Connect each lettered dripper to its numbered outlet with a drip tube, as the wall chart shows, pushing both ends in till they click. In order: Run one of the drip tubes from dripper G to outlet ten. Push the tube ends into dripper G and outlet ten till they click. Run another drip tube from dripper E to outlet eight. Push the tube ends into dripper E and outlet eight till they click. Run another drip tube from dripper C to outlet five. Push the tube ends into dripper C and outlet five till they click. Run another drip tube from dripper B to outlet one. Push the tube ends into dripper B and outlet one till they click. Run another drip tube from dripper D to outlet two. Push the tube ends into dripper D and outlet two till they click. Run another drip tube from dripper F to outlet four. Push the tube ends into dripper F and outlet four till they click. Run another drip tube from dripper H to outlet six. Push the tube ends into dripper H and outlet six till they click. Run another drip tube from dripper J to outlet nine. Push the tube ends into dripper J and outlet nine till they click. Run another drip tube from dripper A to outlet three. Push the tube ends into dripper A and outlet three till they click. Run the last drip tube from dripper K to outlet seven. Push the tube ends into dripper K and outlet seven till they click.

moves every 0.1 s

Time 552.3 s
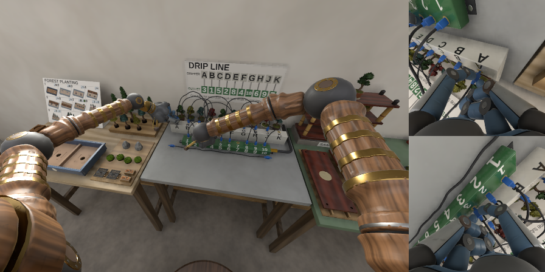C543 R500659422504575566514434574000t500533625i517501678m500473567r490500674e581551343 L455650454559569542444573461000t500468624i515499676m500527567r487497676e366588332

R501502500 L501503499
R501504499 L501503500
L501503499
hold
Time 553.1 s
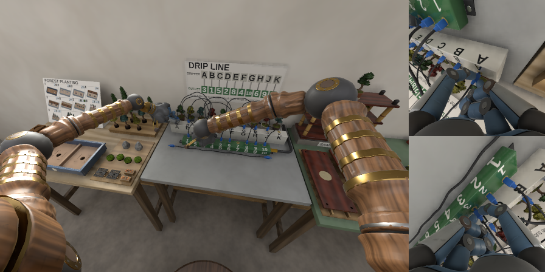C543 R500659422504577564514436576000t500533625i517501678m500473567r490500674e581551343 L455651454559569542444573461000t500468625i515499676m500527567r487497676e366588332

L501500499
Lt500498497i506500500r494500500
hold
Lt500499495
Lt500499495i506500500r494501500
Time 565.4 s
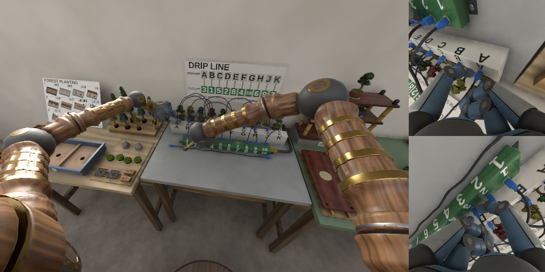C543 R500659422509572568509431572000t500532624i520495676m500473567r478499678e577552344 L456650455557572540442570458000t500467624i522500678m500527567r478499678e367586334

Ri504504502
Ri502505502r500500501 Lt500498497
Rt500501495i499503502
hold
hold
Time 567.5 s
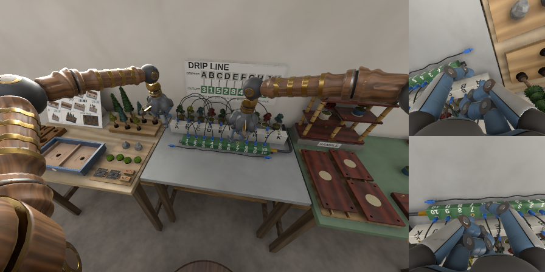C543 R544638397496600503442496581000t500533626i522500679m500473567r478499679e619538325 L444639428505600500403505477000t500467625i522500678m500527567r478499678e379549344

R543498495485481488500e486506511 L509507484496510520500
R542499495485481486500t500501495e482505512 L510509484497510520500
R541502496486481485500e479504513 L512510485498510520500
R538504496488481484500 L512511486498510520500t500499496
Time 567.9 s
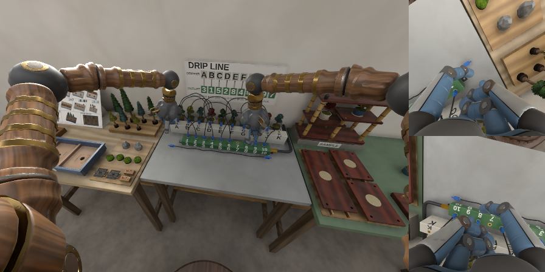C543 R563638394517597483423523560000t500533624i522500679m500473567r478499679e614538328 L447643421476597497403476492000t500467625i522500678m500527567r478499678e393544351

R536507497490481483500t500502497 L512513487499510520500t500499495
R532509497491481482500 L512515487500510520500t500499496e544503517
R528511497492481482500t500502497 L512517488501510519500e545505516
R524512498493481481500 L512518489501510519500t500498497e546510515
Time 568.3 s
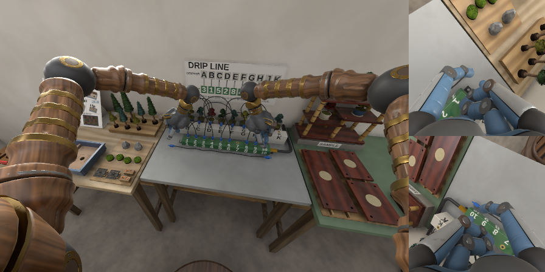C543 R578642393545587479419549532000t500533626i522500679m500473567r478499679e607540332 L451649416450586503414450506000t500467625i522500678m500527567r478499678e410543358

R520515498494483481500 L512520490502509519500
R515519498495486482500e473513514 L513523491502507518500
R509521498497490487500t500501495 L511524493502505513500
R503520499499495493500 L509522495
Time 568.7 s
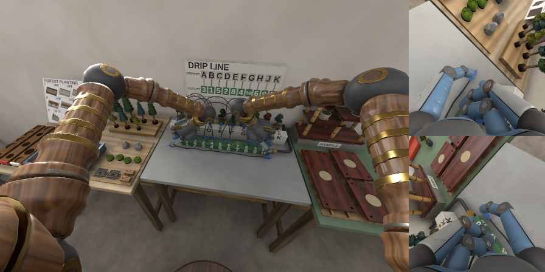C543 R585650392567572485429569512000t500533625i522500679m500473567r478499679e598544337 L455659413431572511430430513000t500467625i522500678m500527567r478499678e427551363

R501514499 L505515496501500502500t500499496
R499506499t500501497 Lt500499495
Rt500502497 L501500499t500499496
L500499499
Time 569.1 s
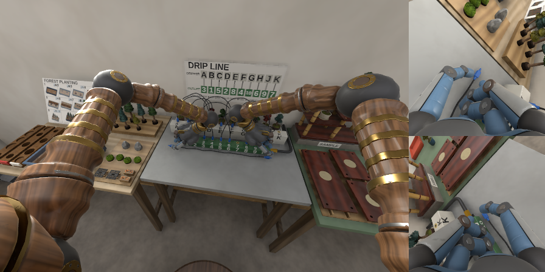C543 R586654392569571485430571511000t500533625i522500679m500473567r478499679e597547338 L456663413429570511431429513000t500467624i522500678m500527567r478499678e430554363

Lt500498497
hold
hold
Rt500501496
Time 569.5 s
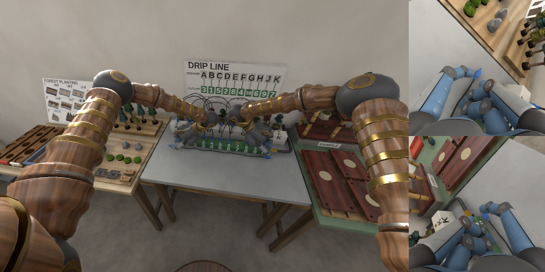C543 R586654392569571485430571511000t500533625i522500679m500473567r478499679e597547338 L456663413430570511431429513000t500467626i522500678m500527567r478499678e430554363

R500499500t500501495 L499499499
Rt500501496 Lt500499496
Lt500499495
Rt500502497 Lt500499496
L499500500
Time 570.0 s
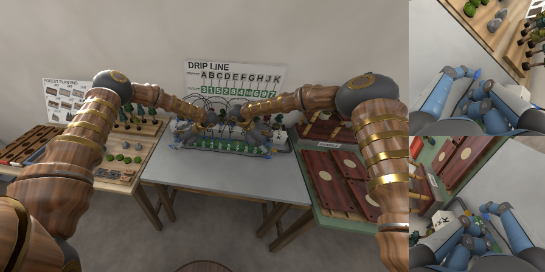C543 R586653393569571485430571511000t500533625i522500679m500473567r478499679e597547338 L456663413430570511431429513000t500467624i522500678m500527567r478499678e430554363

L492506504500501500500t500498497
L485513507
L487514505
Rt500501496 L495511501
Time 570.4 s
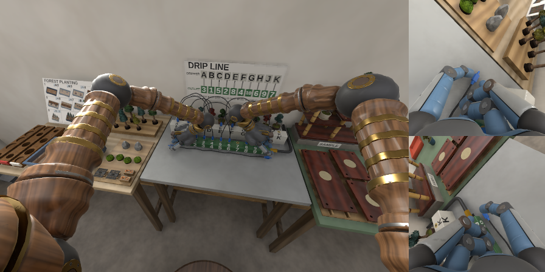C543 R586653393569571485430571511000t500533625i522500679m500473567r478499679e597547338 L452668415430570511431429513000t500467626i522500678m500527567r478499678e428557363

Rt500501495 L500507500
Rt500501496 L501504499t500499496
L501502498t500499495
Rt500502497 Lt500499496r500500501
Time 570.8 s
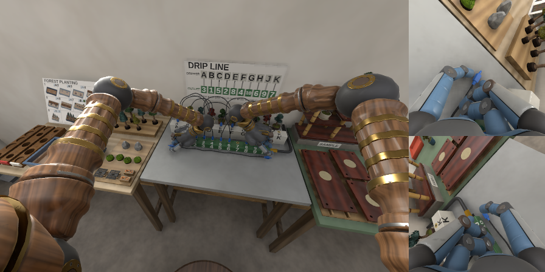C543 R586653393569571485430571511000t500533625i522500679m500473567r478499679e597547338 L452670415430570512431429513000t500467624i522500678m500527567r478500678e428559364

L500500499r500500501
Lt500498497i501500501r500499501
hold
Lr498498501
Rt500501496 Li494500500r506498500
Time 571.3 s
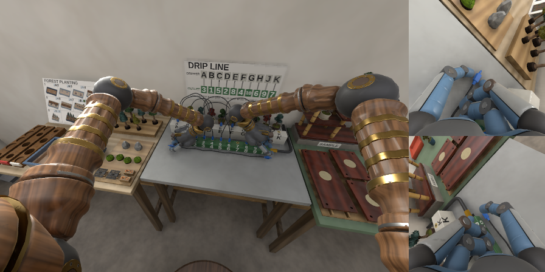C543 R586653393569571485430571511000t500533625i522500679m500473567r478499679e597547338 L452670415430570512431429513000t500467626i522500679m500527567r479501679e428559364

Rt500501495 Li489500495r511499494
Rt500501496 Lt500499496i491499495
Lt500499495i495500496r507499496
Rt500502497 Lt500499496
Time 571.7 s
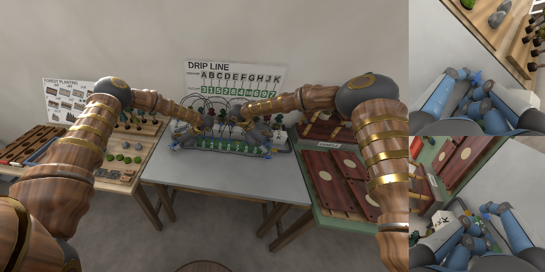C543 R586654393569571485430571511000t500533625i522500679m500473567r478499679e597547338 L452670415430570512431429513000t500467624i515500676m500527567r486500675e428559364

hold
Lt500498497
hold
Lt500499496i496500498
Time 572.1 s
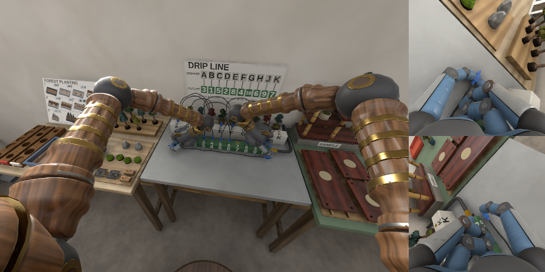C543 R586653393569571485430571511000t500533625i522500679m500473567r478499679e597547338 L452670415430570512431429513000t500467624i516500676m500527567r486499676e428559364

Rt500501496
Rt500501495
Rt500501496
hold
Rt500502497 Lt500498497i494500499r507501498
Li490500496r511501493
Lt500499495i490500495
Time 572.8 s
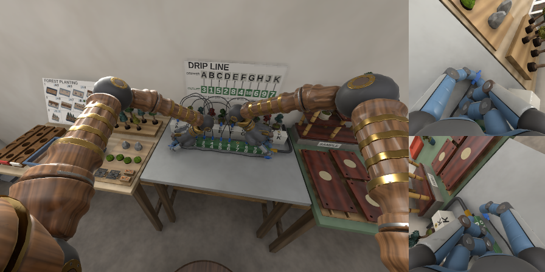C543 R586653393569571485430571511000t500533626i522500679m500473567r478499679e597547338 L452670415430570512431429513000t500467625i515500677m500527567r487500676e428559364

Lt500499496
Lt500499495r509500494
Rt500501496 Lt500499496r509500495
Rt500501495 Lt500498497i490500494
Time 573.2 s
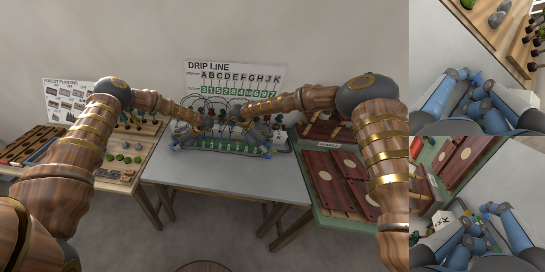C543 R586653393569571485430571511000t500533625i522500679m500473567r478499679e597547338 L452670415430570512431429513000t500468624i515500677m500527567r488500675e428559364

Rt500501496
hold
Rt500502497
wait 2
R501498498500499500500 L500497498
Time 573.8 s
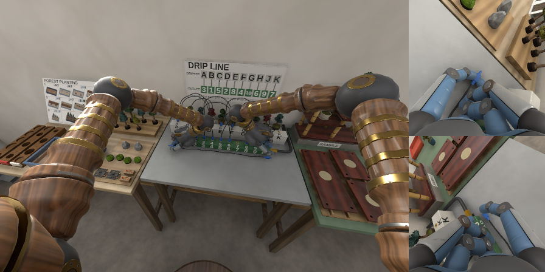C543 R586653393569571485430571511000t500533626i522500679m500473567r478499679e597547338 L452670415430570512431429513000t500467625i515500677m500527567r487500675e428559364

R502497498500498500500 L500494496
R501496498501497500500t500501496 L501489493500498500500
R500496497501497500500t500501495 L501486488500496500500
R498496496500497500500t500501496 L500485477500495500500
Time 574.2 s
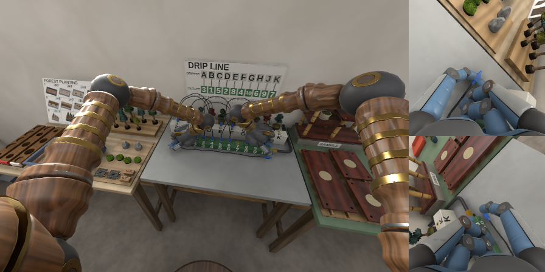C543 R586652392570571489430571509000t500533624i522500679m500473567r478499679e598545337 L452666412430570510431429511000t500467625i515500677m500527567r487500675e426557363

R495497496500496500500 L499486466500494500500e493491498
R492498496500496500500t500502497 L499491457500493500500e493492498
R490498496500496500500 L499495450500492500500e492495498
R487499496500495500500 L500496447499492500500e491498498
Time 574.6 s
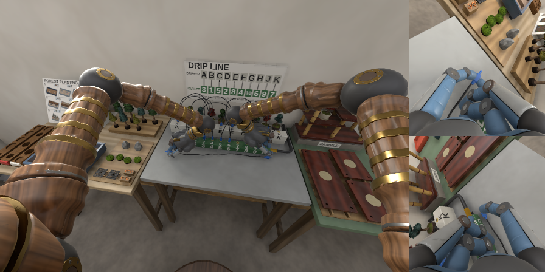C543 R583652391570571493429571504000t500533626i522500679m500473567r478499679e597543337 L452662395429571504429429504000t500467625i515500677m500527567r487500675e421552362

R484501495500495500500 L502494447499492500500e495500499
R479502494500495500500 L502485451499492501500e493495498
R476503494500495501500t500501496 L499475457499491501500e491488496
R473504495500495501500t500501495e483505506 L490465474499490500500e484479492
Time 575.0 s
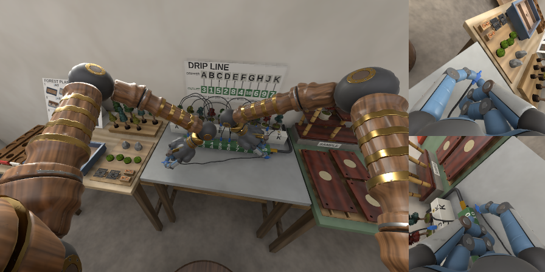C543 R574653390570571498429570498000t500533625i522500679m500473567r478499679e593543338 L452656374429571497429429496000t500467625i515500677m500527567r487500675e417547360

R471505495501495500500t500501496e480506507 L481457490499490500500e477473488
R470506496501495500500e480507507 L474454500499493500500e474470485
R470507496500494500500t500502497e480509507 L472455503499496500500e475470483
R472506497500494500500e481510506 L474461503e479474484
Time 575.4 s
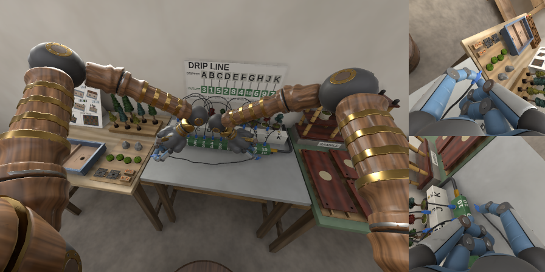C543 R562655388571571504430571493000t500533625i522500679m500473567r478499679e585545341 L442637372431571490430430490000t500467625i515500677m500527567r487500675e406533353

R475507498500495501500e482510506 L479469502e486481487
R478507500500496501500 L487479501e492488492
R483505501500496500500 L493487501e498493496
R490502500t500501496 Le501499500
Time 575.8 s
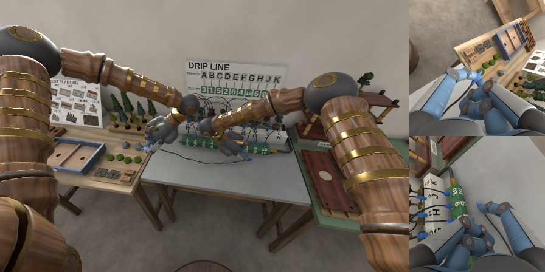C543 R552658389570571509430571488000t500533625i522500679m500473567r478499679e578548343 L435628373431571489430430490000t500467625i515500677m500527567r487500675e400525348

Rt500501495
Rt500501496 L501499499500500501500
hold
Rt500502497
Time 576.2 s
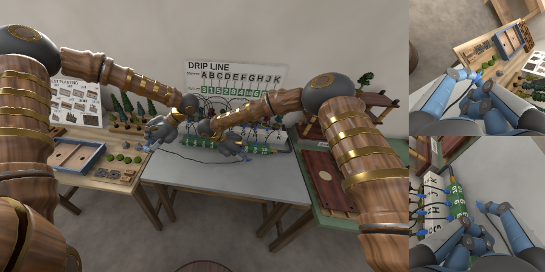C543 R551659389570571509430570488000t500533625i522500679m500473567r478499679e577548343 L435628373430571489430429490000t500467625i515500677m500527567r487500675e400525348

hold
hold
R503504497
R506509495501500500500
R507512494t500501496
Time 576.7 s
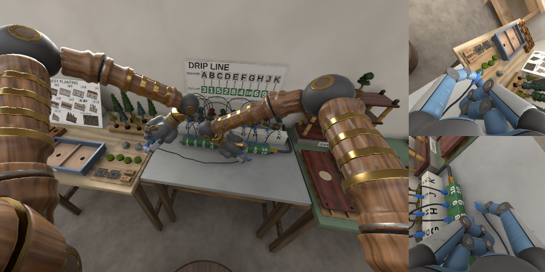C543 R552661388570571510430571488000t500533625i522500679m500473567r478499679e578549343 L435628373430571489430429490000t500467625i515500677m500527567r487500675e400525348

R505512495t500501495
R503507497t500501496
R502502498
Rt500502497
hold
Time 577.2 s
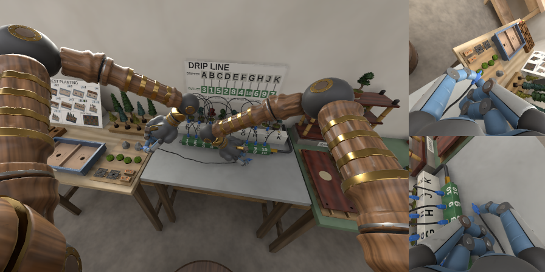C543 R553664387570571510430571488000t500533626i522500679m500473567r478499679e579552343 L435628373430571489430429490000t500467625i515500677m500527567r487500675e400525348

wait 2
R501499499
Rt500501496
Rt500501495
Rt500501496
hold
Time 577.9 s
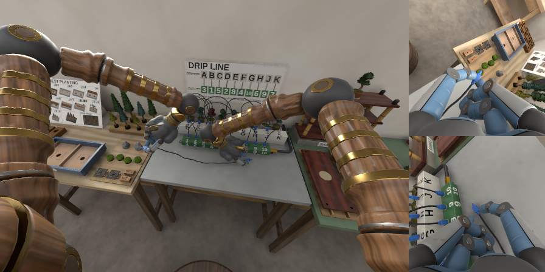C543 R553664387570571510430571488000t500533625i522500679m500473567r478499679e579551343 L435628373430571489430429490000t500467625i515500677m500527567r487500675e400525348

Rt500502497
R507502500
R517508503
R518512503501500501500
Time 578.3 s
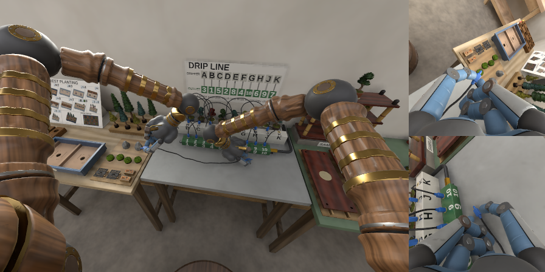C543 R558667388570571510430571488000t500533625i522500679m500473567r478499679e581552343 L435628373430571489430429490000t500467625i515500677m500527567r487500675e401525348

R510511501
R502508499t500501496
R499506498500500500500t500501495
R500504499t500501496
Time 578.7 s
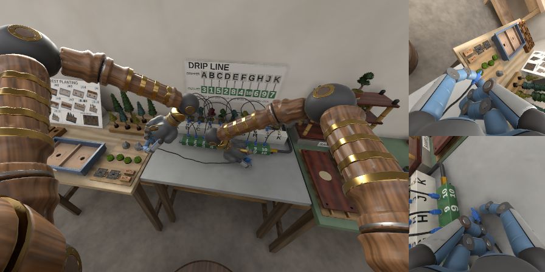C543 R558670388570571510430570489000t500533624i522499679m500473567r478499679e583555343 L435628373430571489430429490000t500467625i515500677m500527567r487500675e400525348

hold
Rt500502497i501501500r499502500
Ri501503500r499503501
Rr498505501
Ri502504501
Ri502504502r497506502
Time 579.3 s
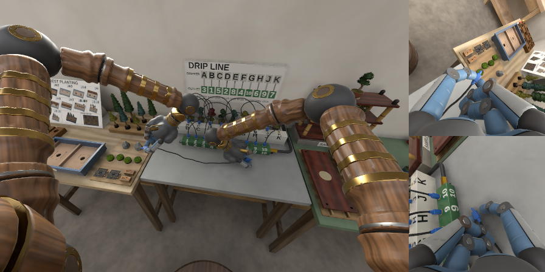C543 R559670388570571510430570489000t500533625i522500679m500473567r479500679e583556343 L435628373430571489430429490000t500467625i515500677m500527567r487500675e400525348

Rt500501496i502504502r496506502
Rt500501495i492501497r509502497
Rt500501496i489501494r512501494
Ri490501495
Rt500502497i493501497
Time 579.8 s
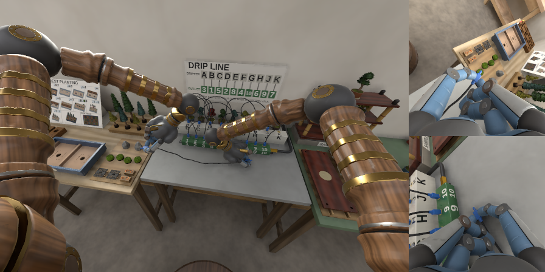C543 R559671388570571510430570489000t500533625i515501676m500473567r486500675e583556343 L435628373430571489430429490000t500467625i515500677m500527567r487500675e400525348

Rr505502497
Ri495501497
hold
hold
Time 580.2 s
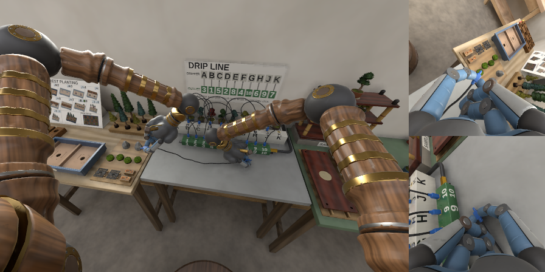C543 R559671388570571510430570489000t500533625i515501676m500473567r486501675e583556343 L435628373430571489430429490000t500467625i515500677m500527567r487500675e400525348

hold
hold
hold
R500494499 L501497499
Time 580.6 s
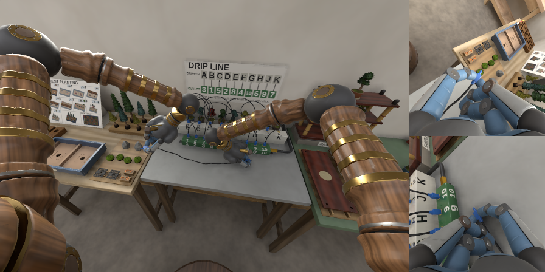C543 R559670388570571510430570489000t500533625i515501675m500473567r486501675e583556343 L435628373430571489430429490000t500467625i515500677m500527567r487500675e400525348

R500488498 L501495499
R501480498 L502493498
R503473499500501501500 L504491498500499499500
R506460501499502504500e514472492 L511487501501498496500
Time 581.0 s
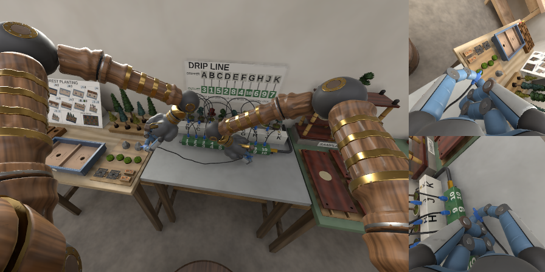C543 R559661388568572510429569489000t500533625i515502675m500473567r486502675e585550342 L436625373431572488429430489000t500467625i515500677m500527567r487500675e400524347

R510448506499504509500e525463486 L520484505502496493500
R517440512499509513500e534466482 L530482511502490490500
R523438519499515515500e536472480 L537482519503484488500
R525440526499517516500e530479482 L542483527504482487500
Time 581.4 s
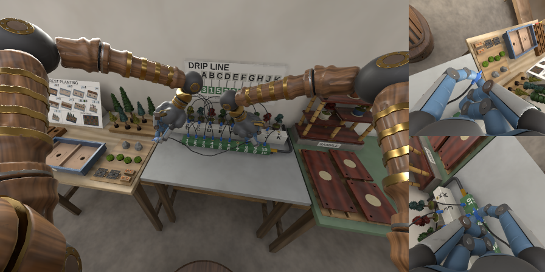C543 R566635395554584500416554501000t500533625i515502675m500473567r486502675e599534334 L450617380446582481423443473000t500467625i515501677m500527567r487500675e401523348

R525443532500517516500e523487486 L542484533505481487500
R523446537502518516500e515494491 L538484540506480488500
R520449541503519516500e506501497 L532484546508480488500
R516455545505519516500e497507504 L521486550509479488500
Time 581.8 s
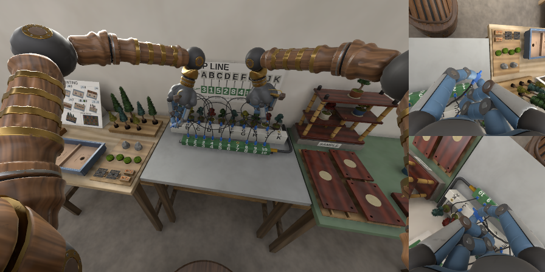C543 R574613411530595490409532526000t500533625i515502675m500473567r486502675e606529329 L466611398468592476426460446000t500467625i515501677m500527567r487500675e407526351

R512460547506519516500e490513509 L512488552510479488500
R513468547508520517500e488516512 L512490553512478488500
R518475545510522517500e491517510 L519493552514476489500
R527485537512522516500e504516504 L535496544511476493500
